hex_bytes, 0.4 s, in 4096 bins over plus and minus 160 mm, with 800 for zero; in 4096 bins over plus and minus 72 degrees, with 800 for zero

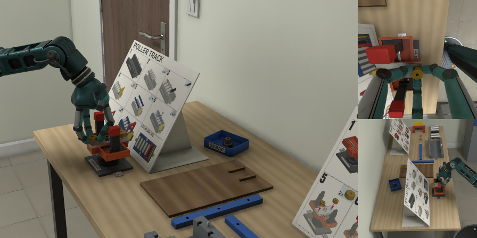R -227 551 1201, 0 100 0, -100 0 6, 23, tips 0 -20 153, 17 10 152, -18 10 153. Base. Camera 646, 0 38 92, 100 -1 0

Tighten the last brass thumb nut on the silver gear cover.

7FC8058047FB80933DC6F8007BD7F88378168017C9817803800800800
